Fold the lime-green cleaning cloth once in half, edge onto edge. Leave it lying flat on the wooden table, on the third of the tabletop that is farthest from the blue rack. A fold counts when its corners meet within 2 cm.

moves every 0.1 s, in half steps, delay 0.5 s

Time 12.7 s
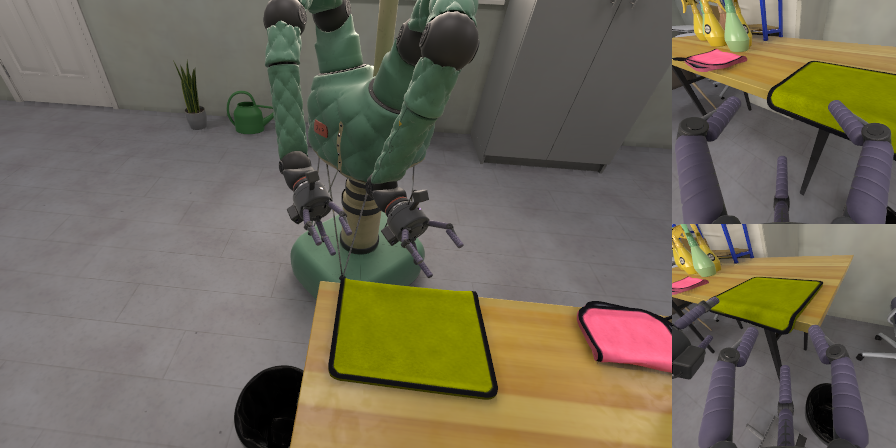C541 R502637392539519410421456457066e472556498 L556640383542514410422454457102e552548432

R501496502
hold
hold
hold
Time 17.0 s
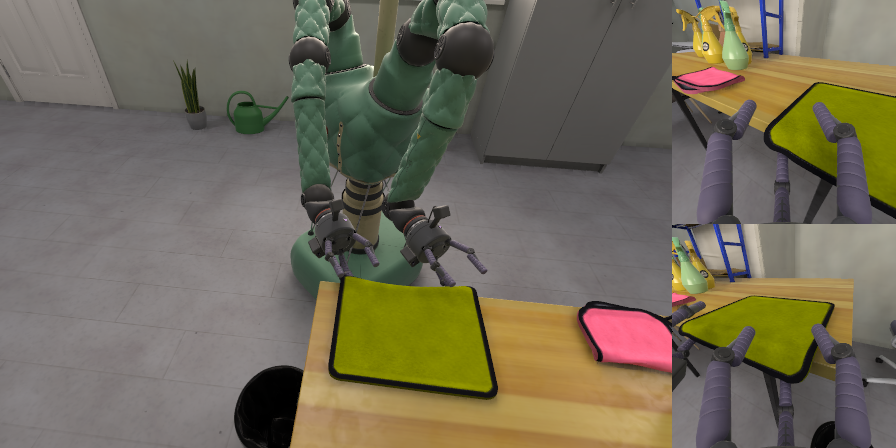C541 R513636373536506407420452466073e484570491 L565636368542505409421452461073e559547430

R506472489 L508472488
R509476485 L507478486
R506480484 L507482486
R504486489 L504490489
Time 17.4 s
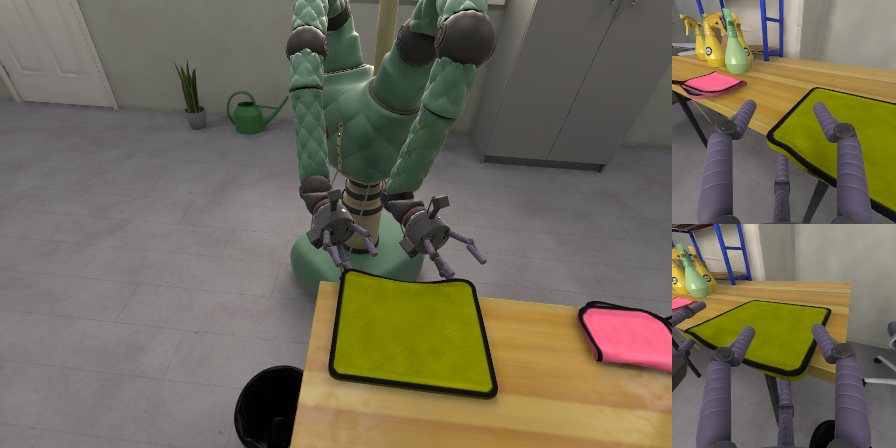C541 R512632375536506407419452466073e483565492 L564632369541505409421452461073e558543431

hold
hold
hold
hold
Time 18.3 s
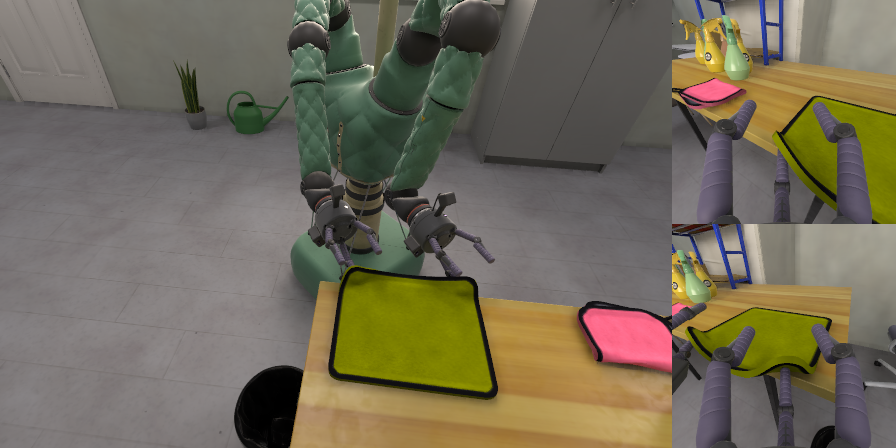C541 R514628371536506407419452466073e485563491 L565628366542505409421452461073e559540431

R500512504
R500506504 L501506502
hold
hold
hold
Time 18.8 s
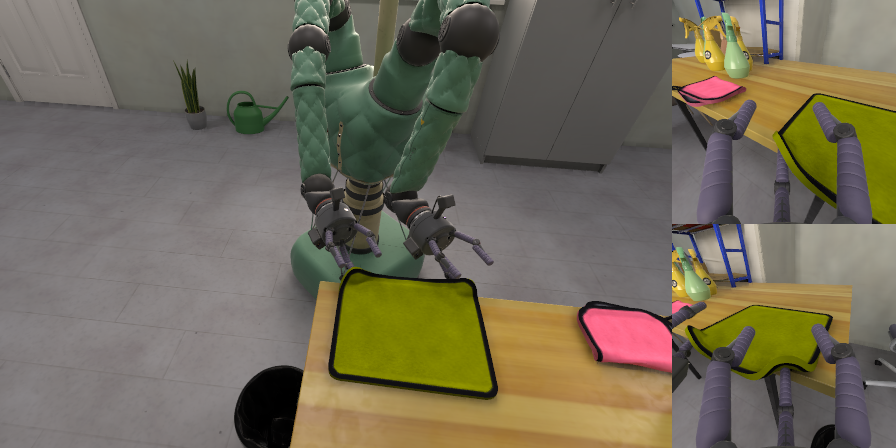C541 R514631371536506407419452466073e485566490 L565631366542505409421452461073e559543431

hold
R498510510500500500465 L499514507500500500465
R498524514 L497528512
R498524514 L497528512
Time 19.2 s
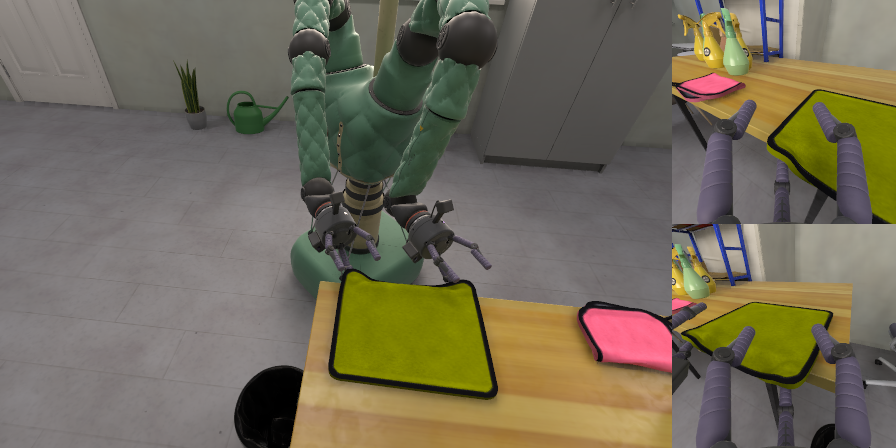C541 R513633372536506407419452466073e485567490 L565633366542504409421452461073e559544430

R500512509
hold
hold
hold
R499496503
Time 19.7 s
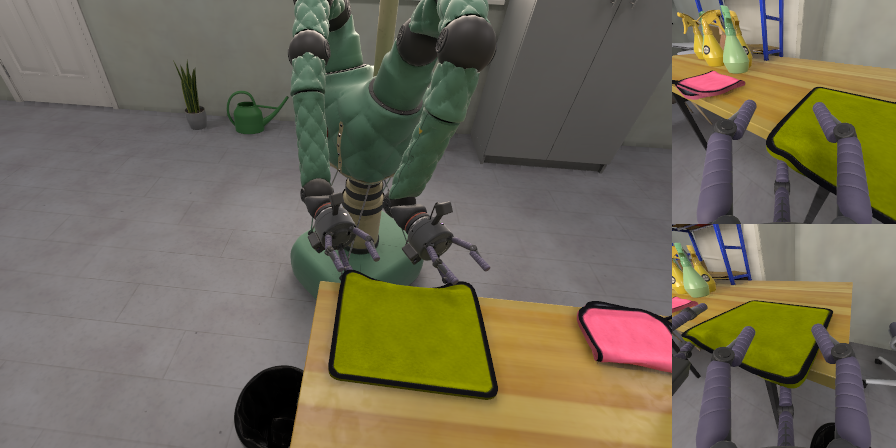C541 R513635373536506407420452466073e484569491 L565635367542505409421453461073e559546430

hold
hold
hold
R501508502500500500468 L501508502500500500468
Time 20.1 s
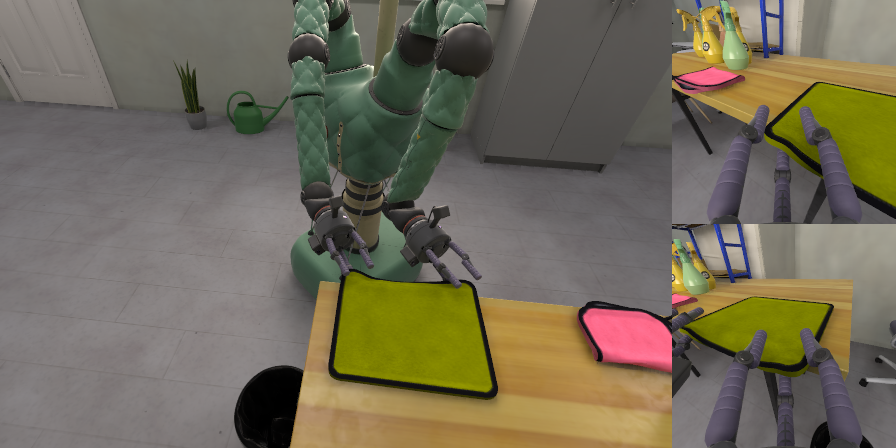C541 R513637373536506407419452466037e484570491 L565637368542504409421452461038e559548429

R503520501 L500518500
R503520501 L500518500
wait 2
R500498504
hold
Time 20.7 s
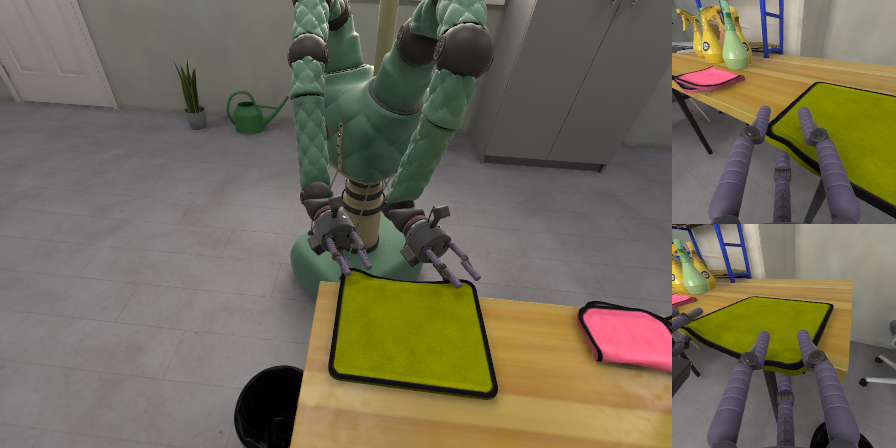C541 R513637373536506407419452466038e484572491 L565638367542505409421453461038e559550429

R499498503500500500497
R499496503500500500505 L501496502500500500497
hold
hold
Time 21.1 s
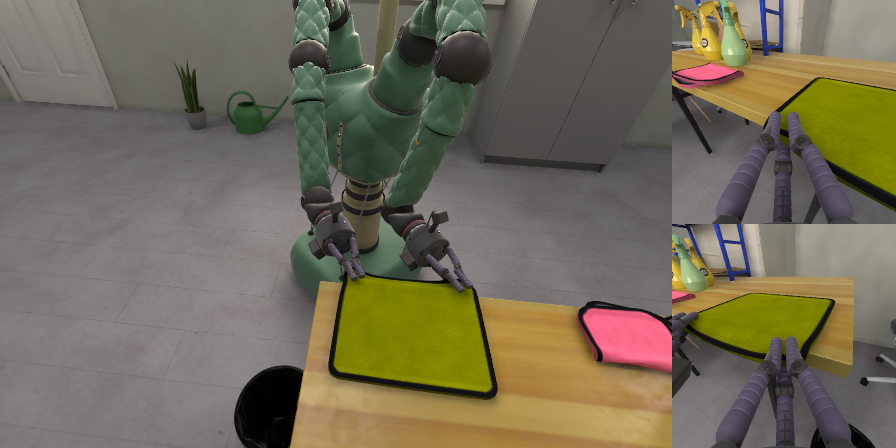C541 R513640373536506407419452466006e485573491 L565640367542505409421453461006e558551429

L499496503500500500505
hold
hold
hold
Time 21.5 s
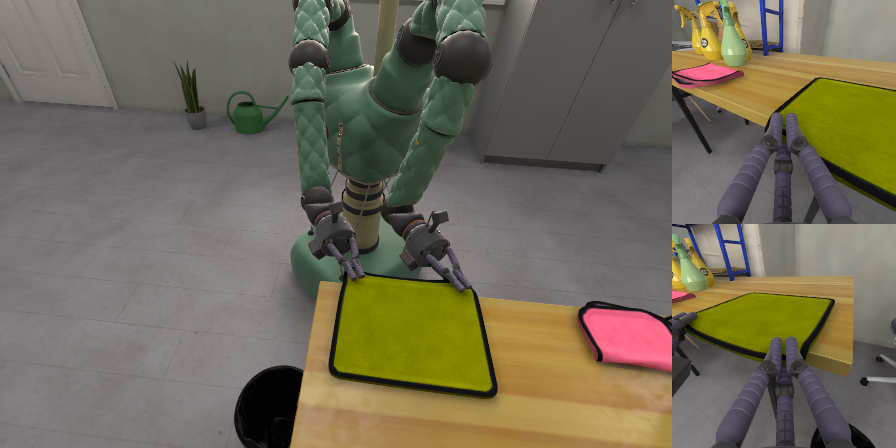C541 R513640373536506407419452466005e485573491 L565640367542505409421453461006e558551429

hold
hold
hold
hold
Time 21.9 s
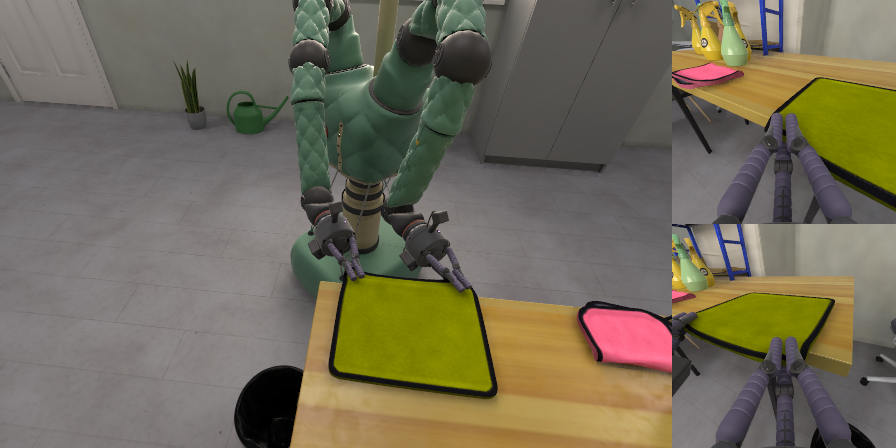C541 R513640373536506407419452465006e485573491 L565640367542505409421453461006e558551429

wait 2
R502488504 L501488502
R503480503502500499500 L500480504502500499500
R503470503504500500500 L500470504504500498500
R504466505506500499500 L500464504506500499500
R503458503506500499500 L500460504506500499500
R503454503508500498500 L498456505506500499500
R503448503509500500500 L499452507506500499500
R501444506509500500500 L499446507508500498500
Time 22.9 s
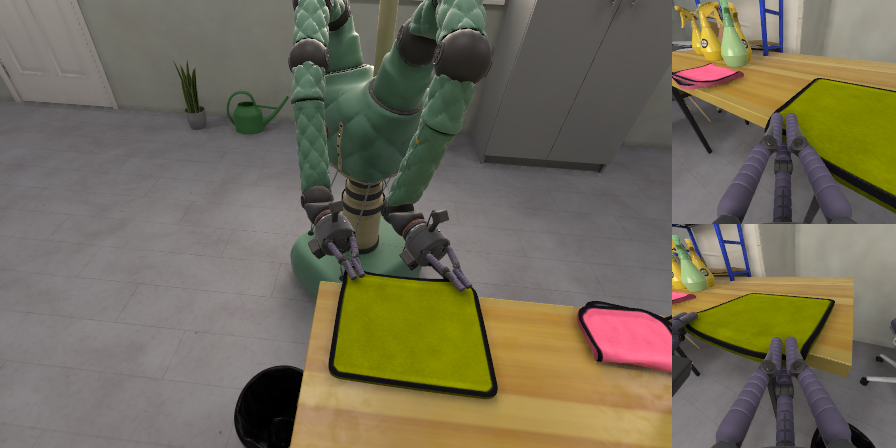C541 R513639373536507407419452465006e485572491 L565639367542505409421453461006e558550429

R502440508509500500500 L501440506509500500500
R502438510508500498500 L501436506511500499500
R503436512510500498500 L501434506509500500500
R503434512510500498500 L502434508510500498500
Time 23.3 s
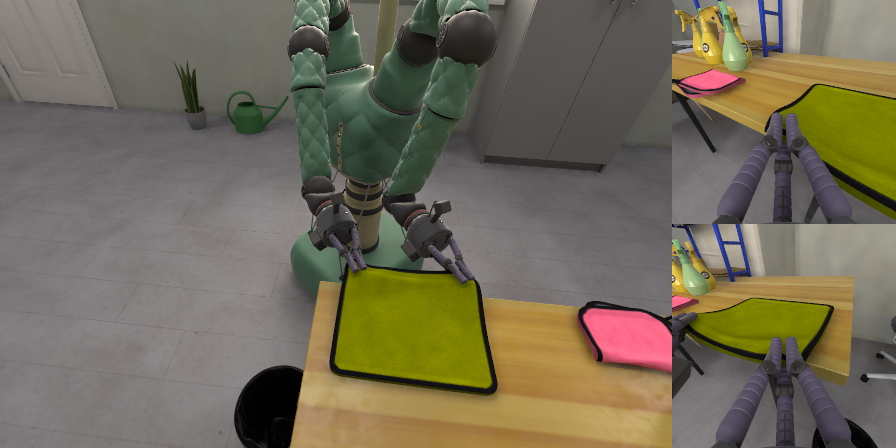C541 R514632373536511407419454463006e484562491 L564632368541509409420455459006e559540431

R501432511511500499500 L501434511510500498500
R501432511511500499500 L502434514510498498500
R501432511509500500500 L502434514509498500500
R501436513509500500500 L504434514509500500500
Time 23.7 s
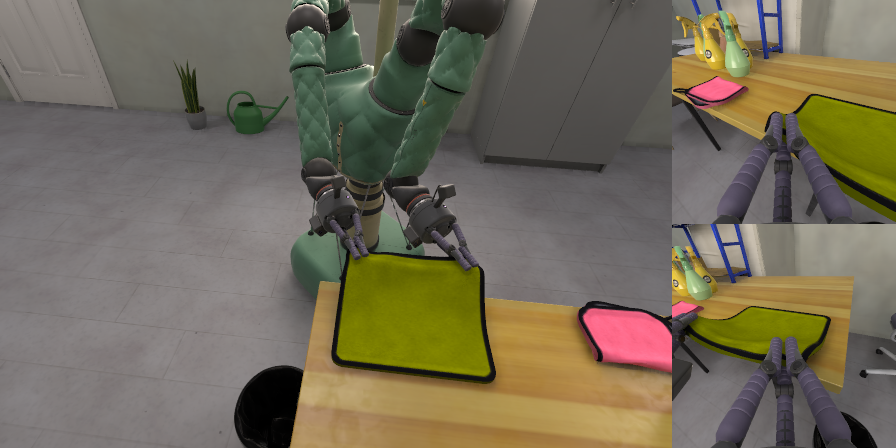C541 R514623374536515408419457461006e484551493 L564623369541514410420458457006e560528436

R500440515509498500500 L504436514508500498500
R501440517508498498500 L506440517508500498500
R499442518508500498500 L504444518508500498500
R499444518508500498500 L505446520509500500500
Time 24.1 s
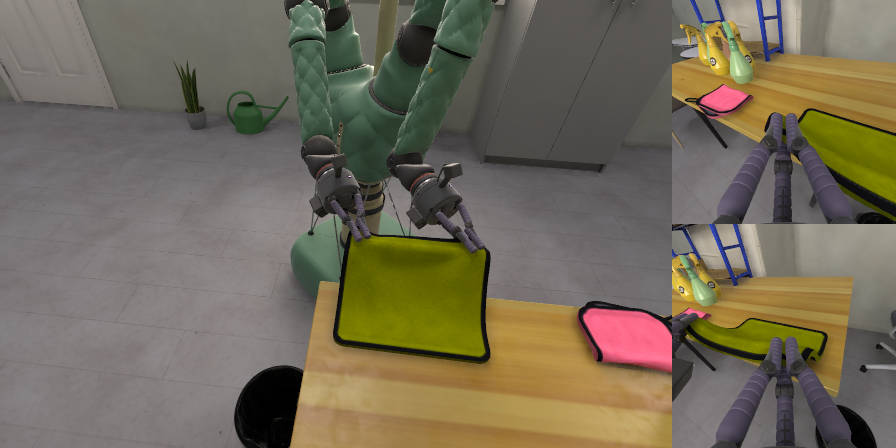C541 R514613376536520409418459459006e484541495 L565614370542518411420461455006e561519440

R502450519508500498500 L505448520508500498500
R502454519509500500500 L503450521506500499500
R503460521 L500456520506500499500
R501464522506500499500 L500462520
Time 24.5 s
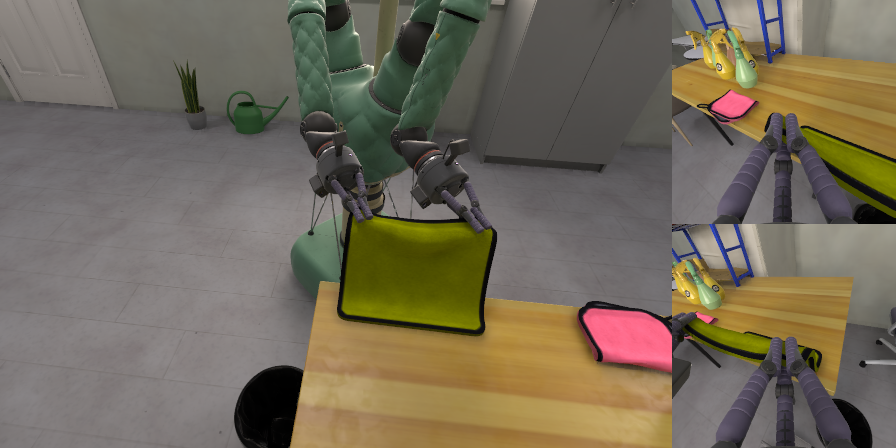C541 R514603378536525410418462457005e483531499 L565603372542522412420463453006e563507448

R503468521 L501468517504498500500
R502472519504500500500 L500474515504500500500
R501480513 L501482511
R502488508 L501488506502500499500
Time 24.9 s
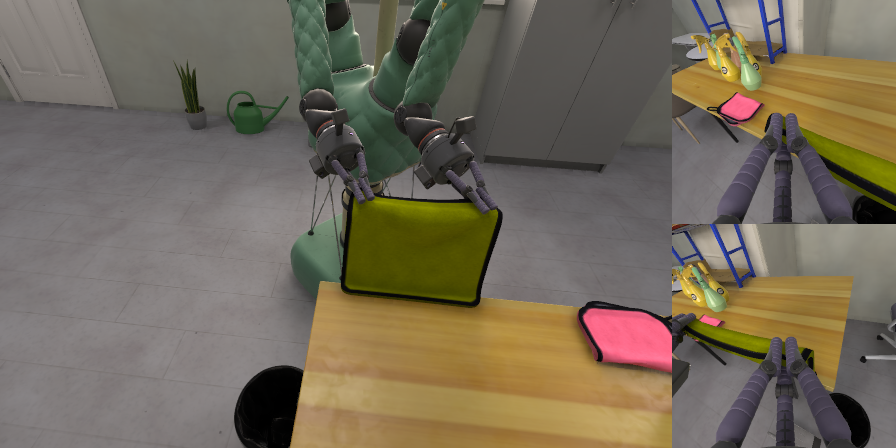C541 R515595381536529411418464455005e483523503 L566595375542526413420466451005e565499456

hold
hold
hold
hold
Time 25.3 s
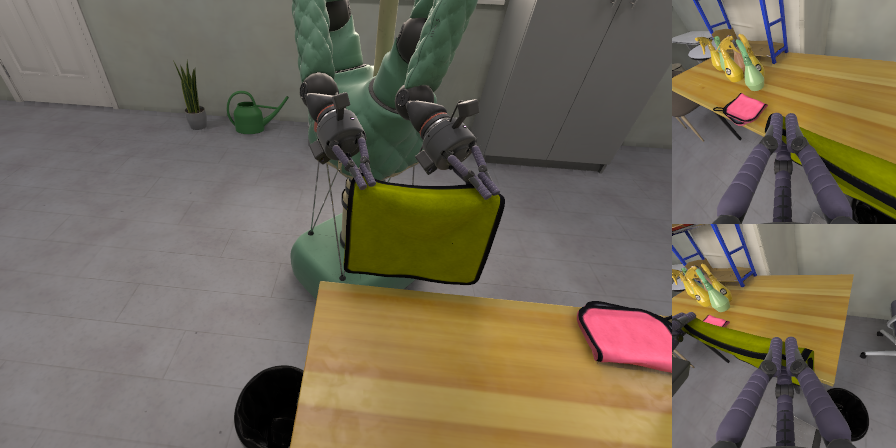C541 R515589384536532412418466454005e483516507 L566589378542529414420468450005e567493462

hold
hold
hold
hold
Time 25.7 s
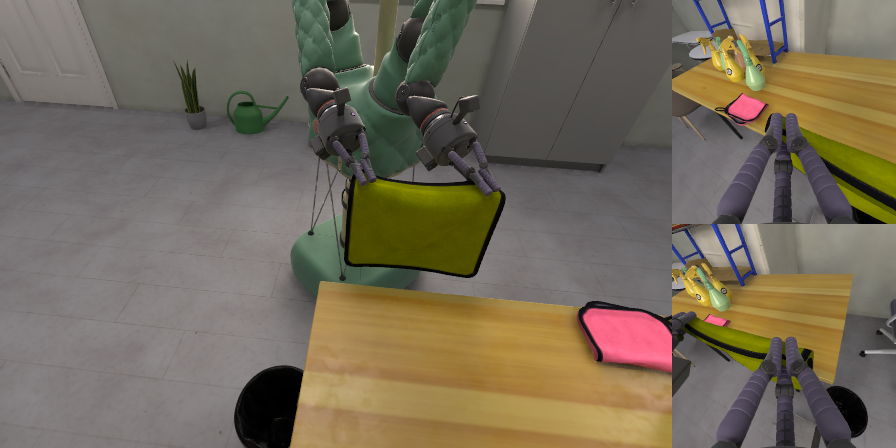C541 R515589384536532412418466454005e483516507 L566589378542529414420468450005e567493463

L500496504
hold
hold
hold
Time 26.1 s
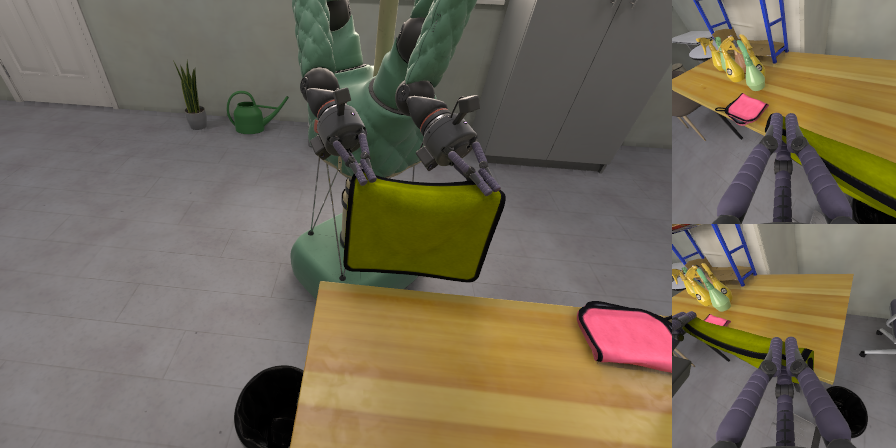C541 R515589384536532412418466454005e483516507 L566589378542529414420468450005e567493463

hold
hold
hold
hold
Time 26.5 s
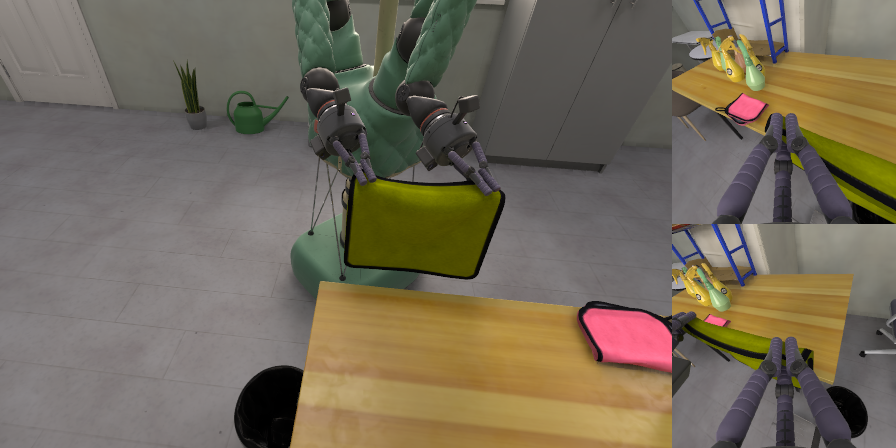C541 R515589384536532412418466454005e483516507 L566589378542529414420468450005e567493463

hold
hold
hold
hold
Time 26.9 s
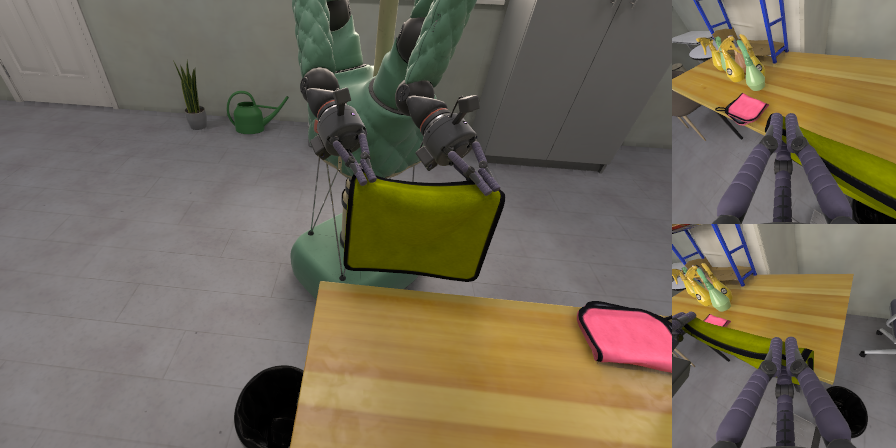C541 R515589384536532412418466454005e483516507 L566589379542529414420468450005e567493463

hold
hold
hold
hold
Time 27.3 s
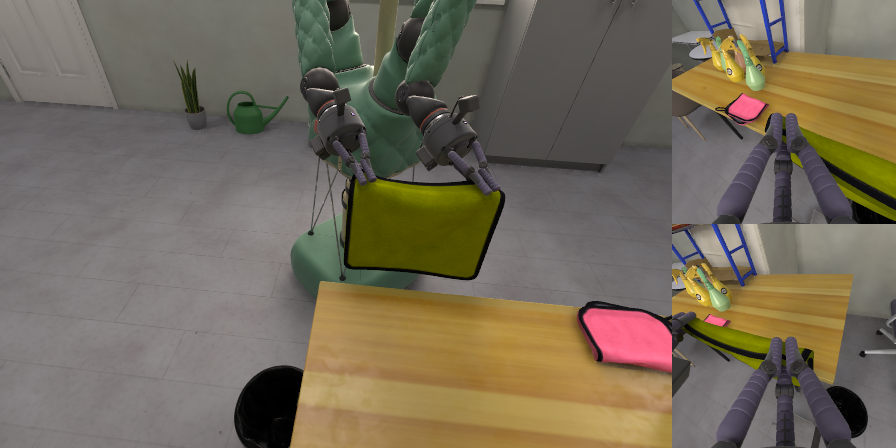C541 R515589384536532412418466454005e483516507 L566589379542529414420468450005e567493463

hold
hold
hold
hold
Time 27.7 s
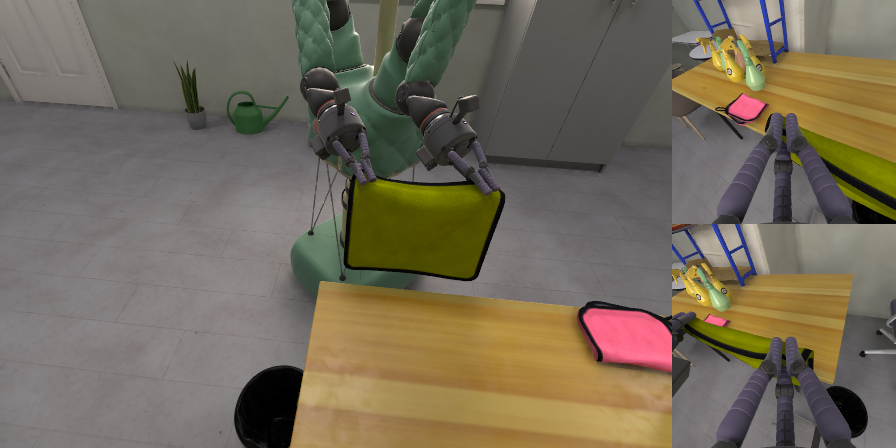C541 R515589384536532412418466454005e483516507 L566589379542529414420468450005e567493463

hold
R500494496 L501494497
R499490489 L501490493
R500488485 L500488487
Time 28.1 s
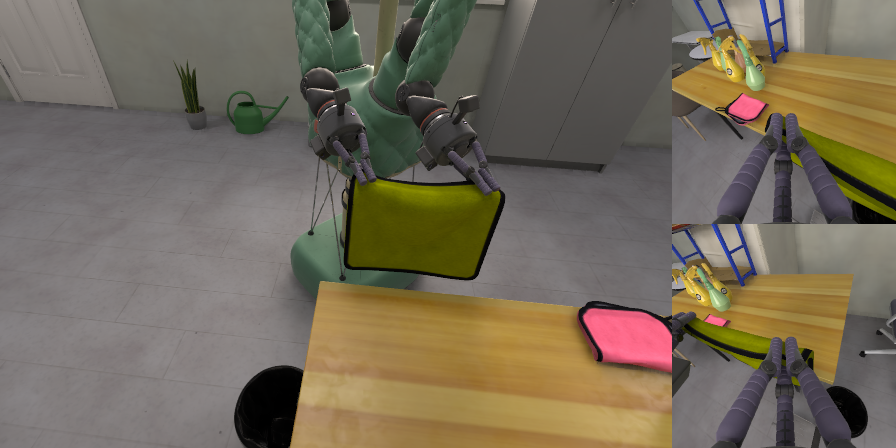C541 R515589384536532412418466454005e483516507 L566589378542529414420468450005e567493463

R499486483 L501488484
R498486481 L498486481
R498484477 L497486479
R497486475 L495486474
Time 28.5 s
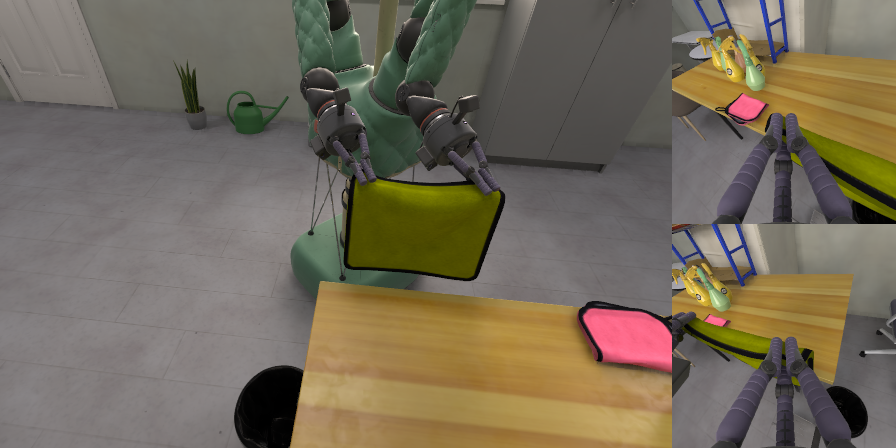C541 R515589384536532412418466454005e483516507 L566589378542529414420468450005e567493463

R496490473 L496488471
R496492473 L497492469
R496498471 L497498470
R496502471 L496504471
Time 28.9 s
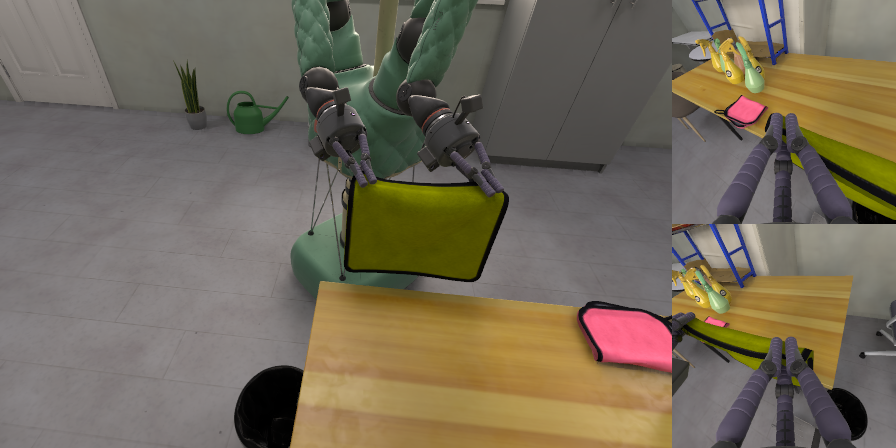C541 R515587380536532412418466454005e483517504 L566587375542529414420468450005e567493462

R496508471 L496510473
R496514471 L495516474
R496516473 L497518475
R497518475 L497520475
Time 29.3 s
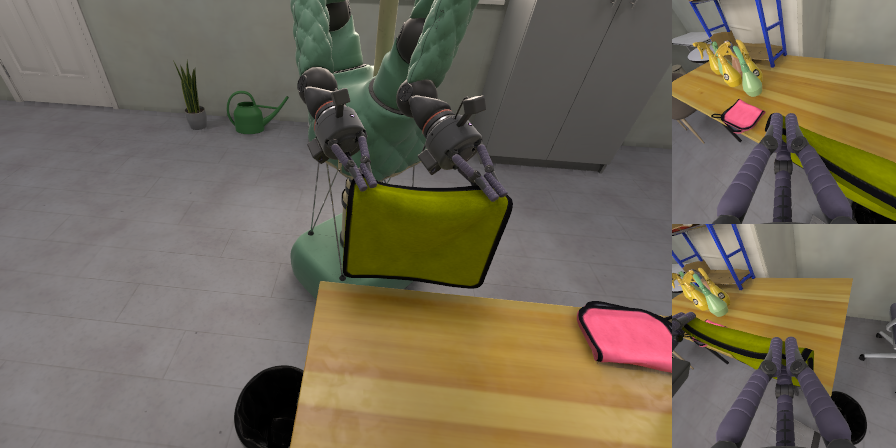C541 R514586376536532412418466454005e484518502 L565586370542529414420468450005e566493460

R498518477 L499520474
R496520477 L497520475
R497520479 L498520477
R498520477 L496518477
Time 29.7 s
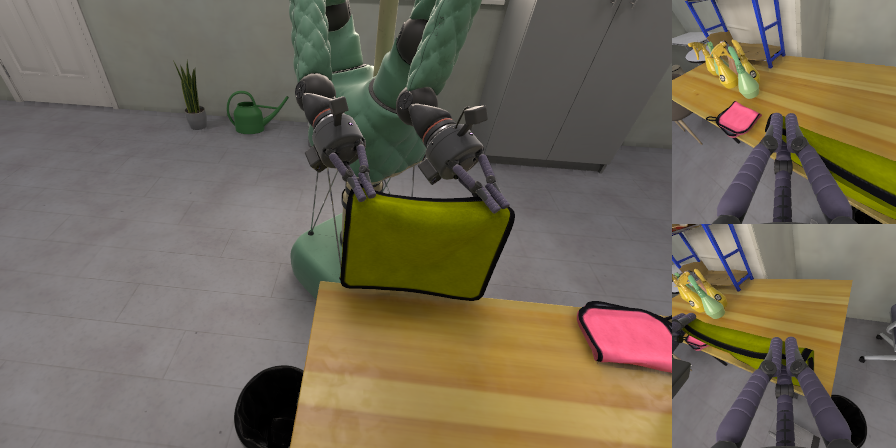C541 R513587370536532412418466454005e484522498 L564588365542529414420468450005e565495456

R499518478 L497518479
R499518478 L497518479
R497518479 L500518480498500501500
R498518481497500499500 L500516480
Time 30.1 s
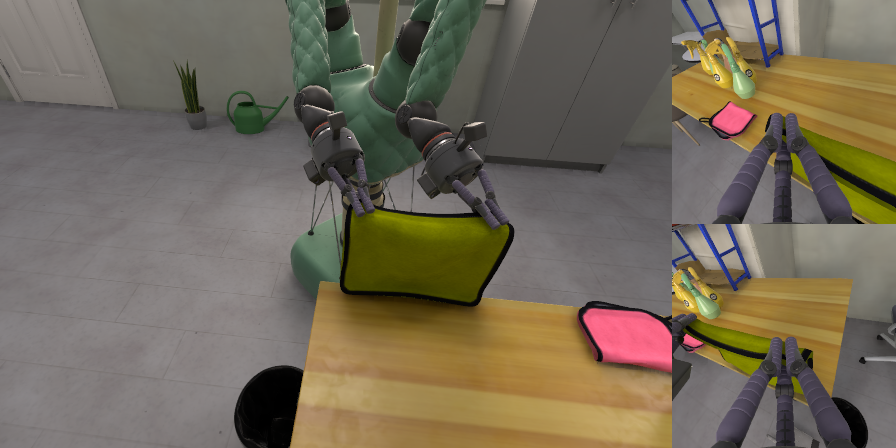C541 R513592365536532413418466454005e484529494 L564592359542529414420468450005e564500450

R499516483 L499514483
R500514485 L499514483
R498512486 L497514484
R499514487498500501500 L498512486498500501500
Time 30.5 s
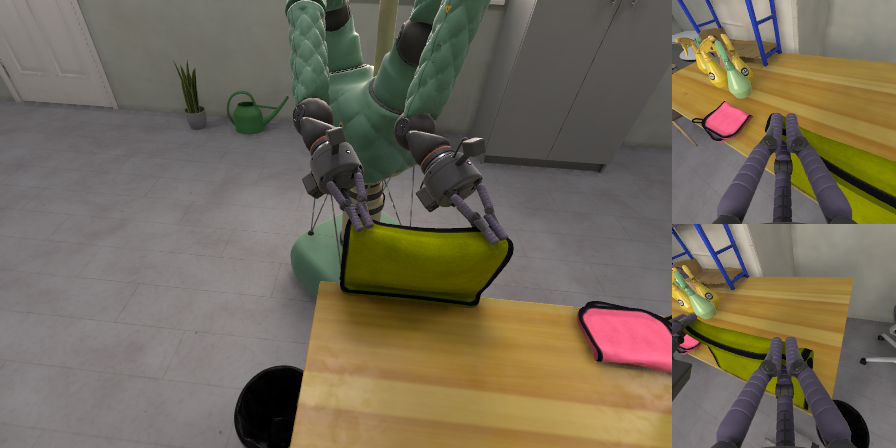C541 R512596360536532413418466454005e485534490 L563596355542529414420468450005e563504446

R499512489 L497510488
R500508496 L499504494
hold
hold
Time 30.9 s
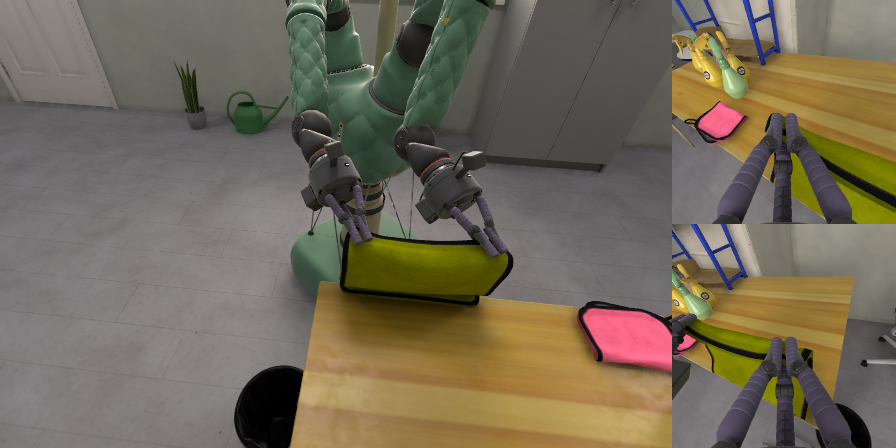C541 R512599357536531412418466454005e485538488 L563599352542529414420468450005e562506443

hold
hold
hold
R502496505
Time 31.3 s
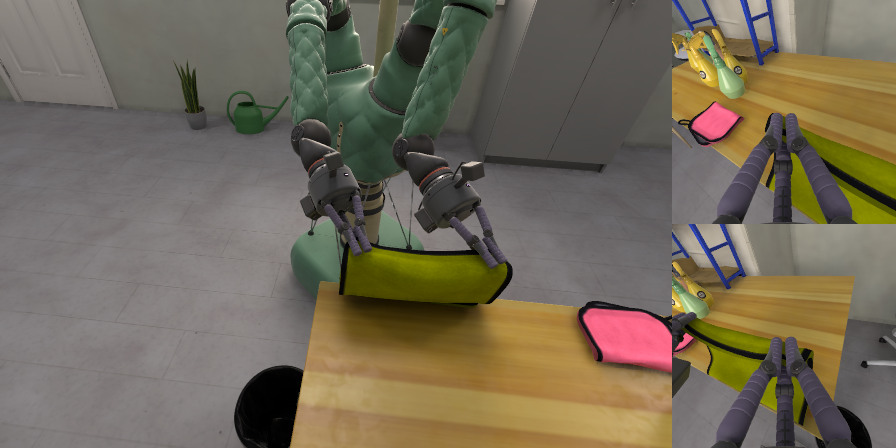C541 R512602354536531412418465454005e486543487 L563602349542528414420467450005e561509441

hold
hold
hold
R500490509 L500490509
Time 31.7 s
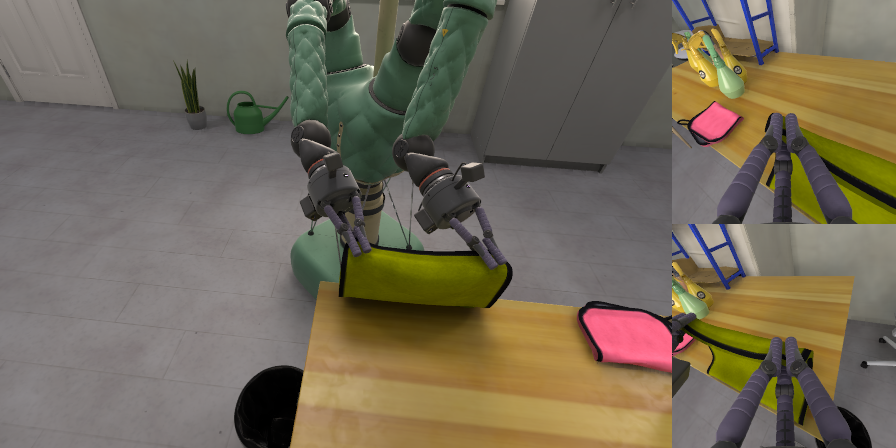C541 R512602354536531412418465454005e486543487 L563602349542528414420467450005e561509441

R499484516 L500484515
R499478522 L500478520
R499476527502500499500 L502474523502500499500
R502474528 L502472523
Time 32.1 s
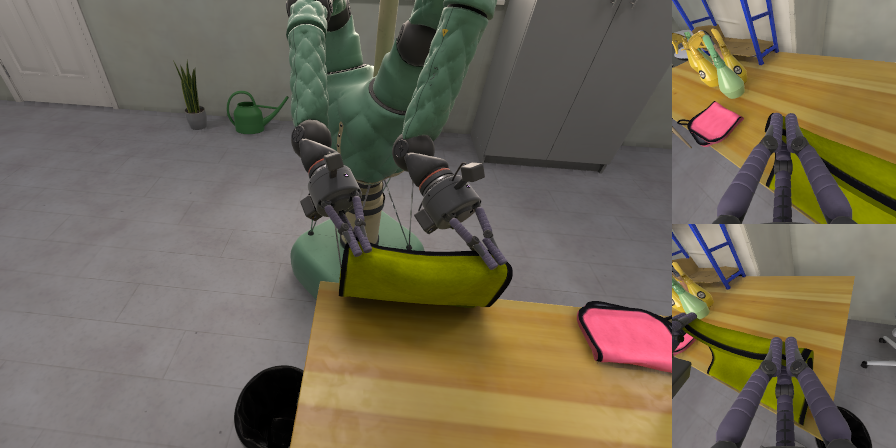C541 R512602355536531412418465454005e486543487 L563602349542528414420467450005e561509441

R504472529 L503470525
R506468532 L502468528
R507468534503500501500 L503468531502500499500
R506470537 L504468538
